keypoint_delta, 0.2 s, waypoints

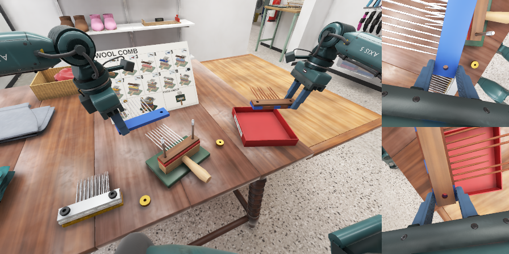R 347 321 504, -21 98 -1, -5 0 100, 40. L -187 298 351, 13 99 9, 57 0 -82, 40. Base. Camera 489, 0 65 76, 100 0 0

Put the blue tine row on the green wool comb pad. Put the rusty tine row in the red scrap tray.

R520534503498500512503500492 L552502489497500514502500493 B500500500
